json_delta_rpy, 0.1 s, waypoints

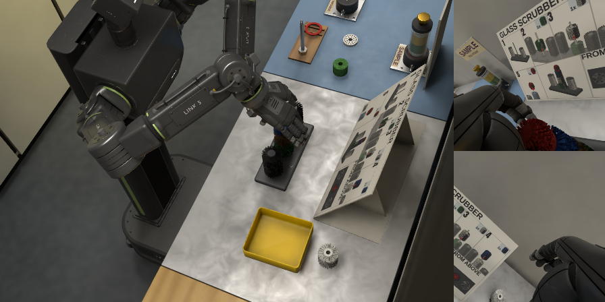R 554 -131 435, 0 0 -100, 100 0 0, 81, tips 13 -10 103, 18 89 104, 3 90 105, -11 90 102, -24 88 86. L 465 41 225, 0 0 -100, -73 -68 0, 34, tips 12 -16 104, 19 -62 105, 5 -63 105, -9 -36 47, -18 -35 43. Base. Camera 889 -799 1555, -32 43 -84, 90 42 -13

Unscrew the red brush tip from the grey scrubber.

{"right": {"position": {"x": -0.7, "y": -0.3, "z": 0.2}, "rotation": {"roll": 0.0, "pitch": -0.1, "yaw": 0.0}}, "left": {"position": {"x": -0.8, "y": -0.4, "z": 0.4}, "rotation": {"roll": 0.1, "pitch": 0.0, "yaw": -0.8}, "grip": 0.24, "thumb": {"thumb_x": 2.2, "thumb_y": -26.0, "thumb_z": -7.9}, "index": {"index_x": -1.5, "index_y": 14.1, "index_z": -3.8}, "middle": {"middle_x": 0.3, "middle_y": 13.9, "middle_z": -4.4}, "ring": {"ring_x": -0.1, "ring_y": -0.2, "ring_z": -0.3}, "little": {"little_x": 0.6, "little_y": 0.7, "little_z": 0.9}}, "base": {"forward": 0.9, "left": 0.0, "turn_left": 0.1}}
